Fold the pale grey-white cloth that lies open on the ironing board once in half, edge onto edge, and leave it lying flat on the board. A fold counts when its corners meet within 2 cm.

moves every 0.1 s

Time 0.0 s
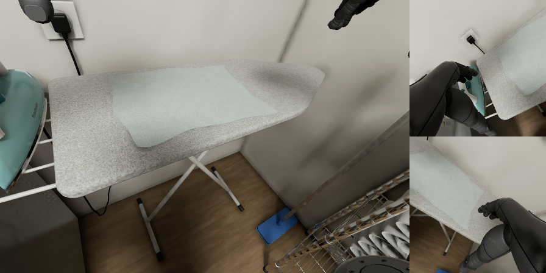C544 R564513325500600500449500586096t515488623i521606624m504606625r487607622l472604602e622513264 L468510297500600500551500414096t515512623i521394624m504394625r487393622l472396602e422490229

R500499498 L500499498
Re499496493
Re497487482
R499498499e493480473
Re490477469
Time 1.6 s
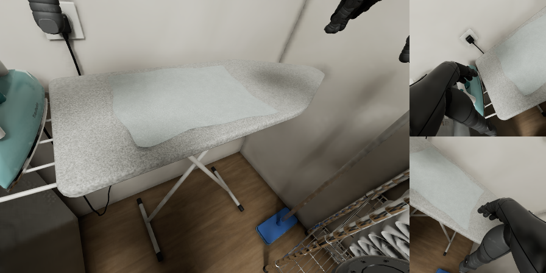C544 R564515327500600500450500587096t515491624i521602625m504603625r488603622l472602604e616501249 L469512298500600500551500414096t515509624i521398625m504397625r488397622l472398604e422491231

R496528521500506500500t500512500i500487500m500488500r500488500e510514522 L510531513499501500500t500488500i500513500m500512500r500512500
R495533524499507499500t500512500i500489500m500488500r500488500l501495502 L511537514499501499500t500488500i500511500m500512500r500512500l501505502
R495536525499507499500t500513500i500489500m500488500r500488500l501493503 L511539515t500487500i500511500m500512500r500512500l501507503
R494539527500507499500t500514500i500488500m500488500r500488500l500488503 L511543515t500486500i500512500m500512500r500512500l500512503
R494540528500507500500t500512500i500489500m500488500r500488500l500485502 L512543517500501500500t500488500i500511500m500512500r500512500l500515502
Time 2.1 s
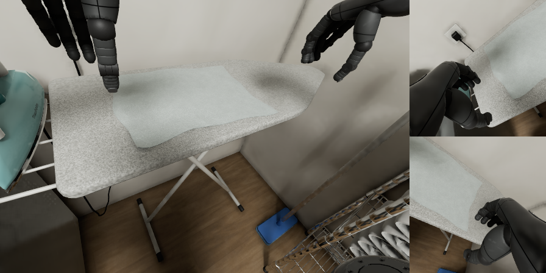C544 R562532339501600498460502592056t515511624i521582626m504583625r488583622l473589609e618505258 L474531305501600499551499414056t515489624i521418626m504417625r488417622l473411609e422497239

R495540528500508500500t500504500i500498500m500499500r500495500l500491500 L513542516t500496500i500502500m500501500r500505500l500510500e507514519
R495539527500508500500t501516498i500492499m500496499r500496500l500494499e492496518 L513542516499501499500t501484498i500508499m500504499r500504500l500506499e508514519
R495536524500507499500t500501500i500497500m500497500l500499500 L512538514t500499500i500503500m500503500r500502500l500500499
R495532522500506499500t500507499i500494499l500498500 L511535513t500493499i500506499l500502500
R496527518500505500500t501518496i500488498m500492499 L508529511t499505500i500499500
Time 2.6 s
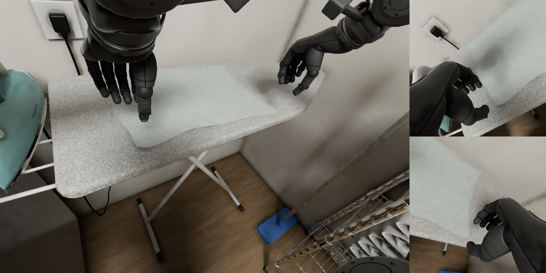C544 R560551352501600497471503596037t515522624i521573625m504575625r488575622l472578609e614503267 L480550313501600497549497413037t515478624i521427625m504425625r488425622l472422609e426504247

R497521514500504500500t500497500i500501500m500499500 L507523508t500503500
R499511508500503500500 L504513504t500504501
Rt499487502
hold
R499498498
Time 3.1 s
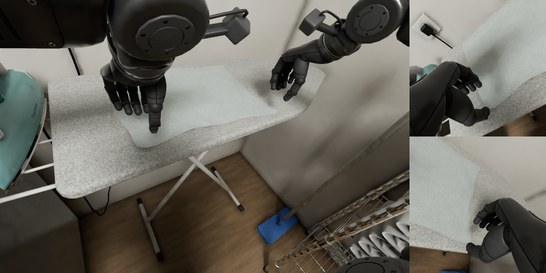C544 R559557356501600496475504597039t515520624i521574625m504574625r488575622l472577609e613503271 L482557316501600498549497413040t515481624i521426625m504425625r488425622l473423609e427507250

hold
hold
hold
R500497498 L499498498
hold
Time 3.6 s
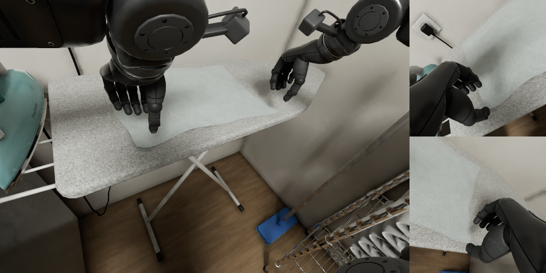C544 R559557356501600496475504597039t515520624i521574625m504574625r488575622l472577609e613503271 L482557316502600498550497413040t515481625i521426625m504425625r488425622l473423609e427507250

R499497498
hold
hold
hold
R500511498 L499511496500501500500
R499523498e501503503 L498523494499501500500
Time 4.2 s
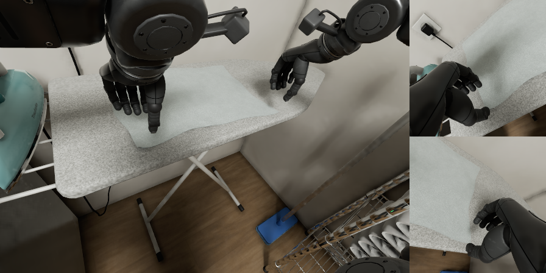C544 R559558356501600497475503597039t515520624i521574625m504574625r488575622l472577609e613503271 L482558315501600498549497413040t515481625i521426625m504425625r488425622l473423609e426507250

R498530498e501504505 L498530493
R498527499e500503505 L498526495
R500522499e501504505 L499520496
R500515498e501503504 L499515497
R500507499e501502502 L500507498
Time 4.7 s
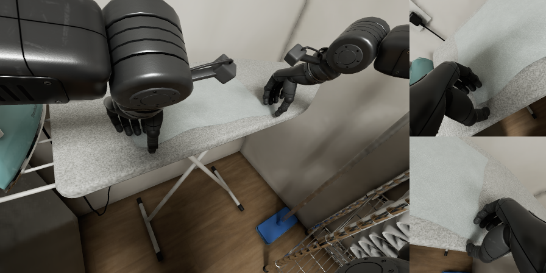C545 R559570355501600496475504597039t515520624i521574625m504574625r488575622l472577609e613504273 L481570313501600497549496413040t515481625i521426625m504425625r488425622l473423609e424511252

Re501501502
L500500499500500499500
L500499499
hold
R499499499 L499499499
R499500499 L499500499
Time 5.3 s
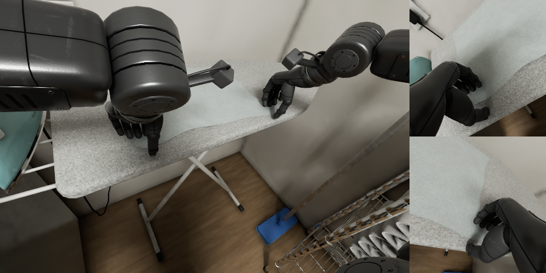C544 R559571356501600496475504597039t515520624i521574625m504574625r488575622l472577609e613505273 L481571314502600496549496413040t515481625i521426625m504425625r488425622l473423609e424512253

R500501499 L500501499
hold
R500500498
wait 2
R500501499500500500500
R500502499 Lm500501500
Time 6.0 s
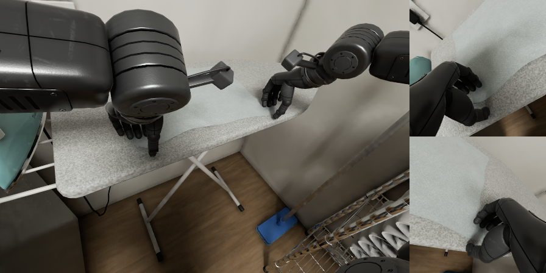C544 R559572356501600497475503597039t515520624i521574625m504574625r488575622l472577609e613505274 L481571314502600497549496413041t515481625i521426625m504425625r488425622l473423609e424512253

hold
R500502498i500501501m500501501 Li500500501
hold
Rm500502501
hold
R501502496i500502500 L501500496
R503501492500500500500 L504500491i501500500m500499500
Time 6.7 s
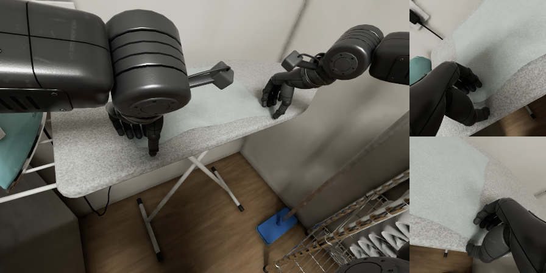C544 R559572356501600498475502597039t515520624i521574626m504574625r488575622l472577609e613505274 L481571314502600497549496413040t515481625i521425626m504426625r488425622l473423609e424512253

R506502486503500501500 L508501484504500502500e506491497
R509503481509500502500 L512502479509501505500i500503499
R510504478513500503500i500499500 L514503475512501507500i500505499
R510505477515500504500m500497500 L514503475513500508500e515496504
R509505480514500504500m500496499 L512503478514500508500m500501500e515504509
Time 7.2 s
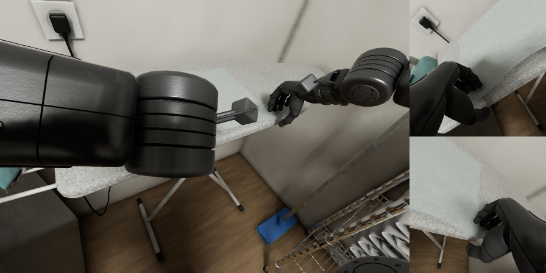C544 R562573349497599514475486596042t515520624i521575626m504578626r488575622l472577609e617504260 L486572305494599511548513413040t515481625i521427625m504425625r488425622l473423609e429507252

R507505482514500504500i500499500m500495499 L511504482514500507500i500499500e515510513
R504504486511500503500e515518479 L508503487511500506500e513508511
R501502491506500502500m500495499e508511489 L505501492
R500501496e501502497
Ri500498499m499495499
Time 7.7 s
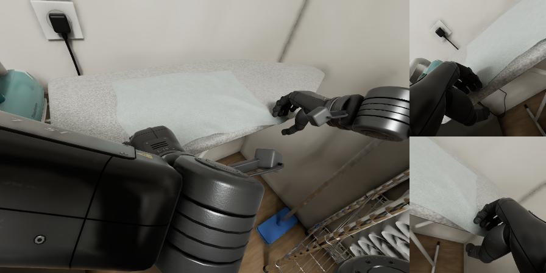C544 R564574345492595529476470592041t515519624i521575626m504576625r488575622l472577609e622510251 L489574301486596525546529416041t515481625i521426625m504425625r488425622l473423609e433510256

hold
Rm500495500
R500500499500500500500t500503500i500497500m500499500r500496500l500496500 L499499499501500500500t500496500i500503500m500504500r500504500l500504500
R500500500503501501500t500504500i500497501m501500500r500495500l500495500 L499499500503500502500t500494500i500505500m500505500r500505500l500505500
R500501501506501501500t500504500i500497501r500495500l500495500 L499499501505500503500m500505500r500505500l500505500
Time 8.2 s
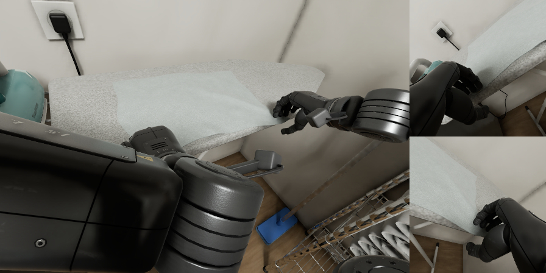C544 R564574345492595531477468592036t515522624i521571625m504575625r488571622l472573609e623511251 L489574301485595527546531417033t515477625i521429625m504429625r488429622l472427609e434510256

R500500501507500502500t500504500i500496500r500495500l500495500 L499499501507500504500t500495500i500504500m500505500r500505500l500505500
R499500502507500502500t500503500i500495500r500495500l500495500 L499499501507500503500t500495500i500504500m500505500r500505500l500505500
R499499502505500501500t500503500i500495500r500495500l500495500 L498499501505500503500t500495500i500504500m500505500r500505500l500505500e504503503
R498499502503500500500t500504500i500495500r500495500l500495500 L498499502t500495500i500504500m500505500r500505500l500505500
R498498502501500500500i500495500r500495500l500495500 L498498502501500501500t500495500i500504500m500505500r500505500l500505500
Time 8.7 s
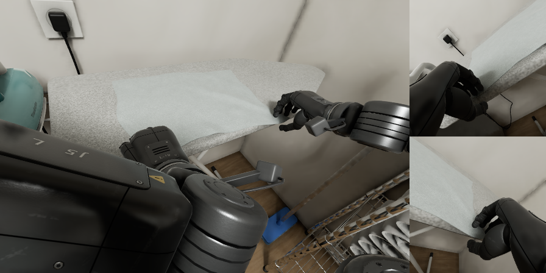C545 R563573346490591539477459588027t515527624i521564625m504575625r488564622l472565609e627519250 L488573302481592535544540420019t515469625i521435625m504436625r488436622l472435609e436510256

R498498503t500504500i500495500r500495500l500495500 L497497502t500495500i500504500m500505500r500505500l500505500
R499497503499500500500t500504500i500495500r500495500l500495500 L497497502500500499500t500495500i500505500m500505500r500505500l500505500
R499497503497500499500t500504500i500495500r500494500l500495500 L497497503497500498500t499495500i500505500m500505500r500505500l500505500
R499496503492500497500t500504500i500495500r500494500l500495500 L497495503493500496500t499495500i500505500m500506500r500505500l500505500
R499495504487500496500t500504500i500495500r500494500l501495500 L497494504489500493500t500495500i500505500m500506500r500505500l500505500
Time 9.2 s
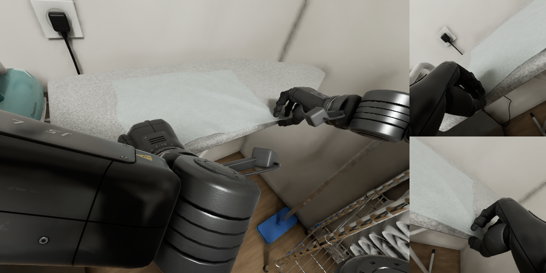C545 R563572348492594533476466591018t515533624i521557626m504575625r488555622l472557609e625515252 L487572304483594529545534418004t515462625i521443625m504445626r488444622l472443609e433510256

R499494505484500495500t500504500i500494500r500494500l501495500e477463516 L497494504486500491500t500495500i500505500m500506500r500505500l500505500
R498493505483501496500t500504500i500493499r500494500l500495500e483477518 L497494504484500491500t500494500i500505500m500506500r500506500l501505500
R498493504483500496500t500504500i500493499r500495500l500495500 L498493503484500491500t500494500i500505500m500506500r500506500l501505500
R498494502485500497500t500504500i500494499l500495500 L499494502486500492500t500494499i500506499l500504500
R498495500490499498500t499505500 L499495500492500495500t500495499i499507498
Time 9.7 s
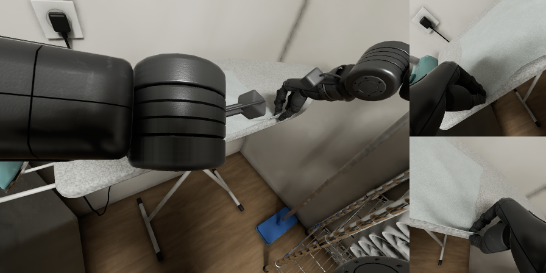C545 R563570349498600507475493597011t516537625i522551626m504575625r487548622l472550609e616504261 L487570305497600505549506413000t515458626i522448626m504451627r488452622l472450609e426514255

R499496498496500499500t499506499 Lt501489497i499507498m500504498l500501500
Rt499507499 Lt502476491i498513495m501508496
Rt500507499i499497499 L499499498500500500500t505462481i497520490m501511493
Rt501514495i499492497m500497499r500509500l500510500 Lt506457476i497525488m502513492
Rt503528487i498483493m500493498l500509500 Lt506459476m500513492
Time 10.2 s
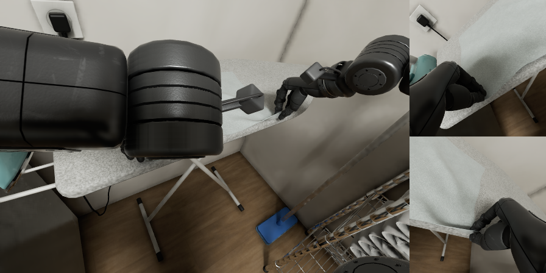C544 R563570349499600505475495597007t516541625i522552626m504573625r487552622l472553609e616504262 L487569304498600504548504413000t514452624i522448626m505452626r488453622l472451609e425515255

Rt505540477i497475488m500489497
Rt506538477i498474487r500502500 L500499499
Rt507537478m500495499 Lt502502500i499502499m500499499r500499500l500499500
Ri497473487m500498500r500499500l500499500 Lt501506500i500499500m500497500r500497500l500496500
Lm499497500
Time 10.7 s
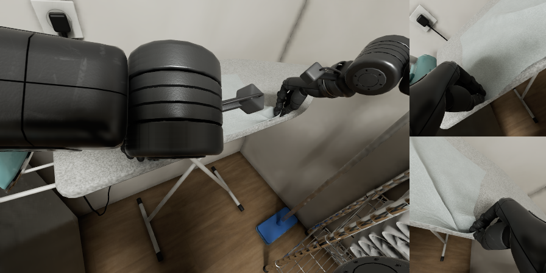C545 R563570349499600505475495597000t511550621i522552626m504564622r487556622l472557609e616504262 L487569305498600504548505413000t514456624i522447626m504450626r488451622l472449609e425515255

Rt508532481m500499500r500498500 Lt500500498i500503499m499499500
Rt511529483m500497499l500499500 Lt500496498i500504499r500499500
Rt512526485 Lt500496498i500503499
Ri497483490r500498499 Lm501501499
Rt512522486 Lt501497499
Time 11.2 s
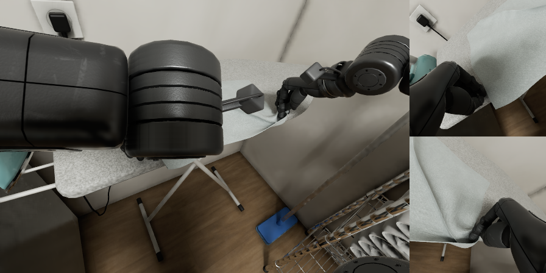C545 R563570349499600505475495597000t507559617i520538620m504570624r487556622l472556609e616504262 L487569305498600504548505413000t514457623i522449626m503450625r488449622l472447609e425515255

Ri498489493
hold
hold
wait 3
L501496496
L503493494500499501500t500504501i500496501m500495501r499494500l499494501
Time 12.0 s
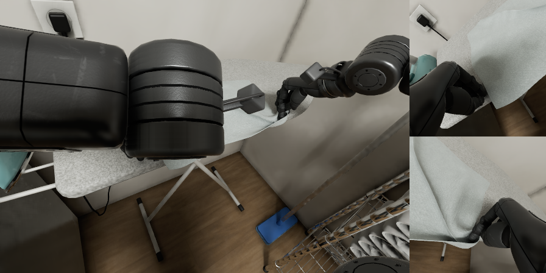C545 R563570349499600505475495597000t507560617i520537620m504570624r487556622l472556609e616504262 L487569304498600504549505413000t514457623i522448626m504449625r488449622l472447609e425515255

L505490495501499501500t500516501i501485502m499488501r500486501l499488501
L507490497502500502500t500524500i501477501m499479500r500482500l500480500e512488498
L509492499503500502500t500520500i499482500m501485500r501482500e514487498
L511494501504500502500i499490499m501488500l501492499
L513497502505500502500t501504500i499497498l501495499
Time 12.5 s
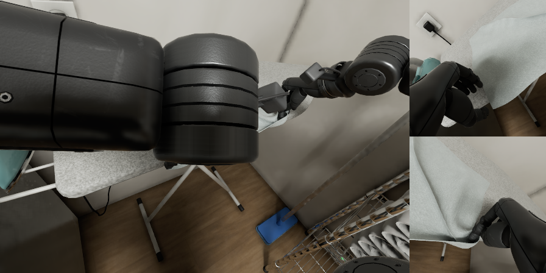C544 R563570349499600505475495597000t507560617i520537620m504570624r487556622l472556609e616504262 L491566304495600508549510413039t514481624i522426627m504428626r488426622l472427609e430510254

L514499503505500503500i499499498m500497499
R499499499 L513502502506500503500i499500499
L511504501506500503500
L508508499507500503500
L506510497507500504500
